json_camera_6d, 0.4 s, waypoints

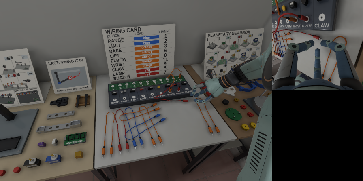R 324 32 718, -51 44 74, 78 60 18, 22, tips 0 -19 146, 16 9 147, -16 9 147. Base. Camera 598, 0 -70 -72
{"arm": {"position": [0.324, 0.032, 0.718], "rotation": [0.366, -0.668, 0.648, 0.780, 0.600, 0.178], "gripper": 0.022, "thumb": [0.000, -0.019, 0.146], "index": [0.016, 0.009, 0.147], "middle": [-0.016, 0.009, 0.147]}, "base": [0.000, 0.000, 0.000]}

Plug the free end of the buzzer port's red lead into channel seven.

{"arm": {"position": [0.289, 0.051, 0.757], "rotation": [0.399, -0.653, 0.644, 0.740, 0.644, 0.195], "gripper": 0.022, "thumb": [0.000, -0.019, 0.146], "index": [0.017, 0.010, 0.146], "middle": [-0.017, 0.009, 0.147]}, "base": [0.000, 0.000, 0.000]}
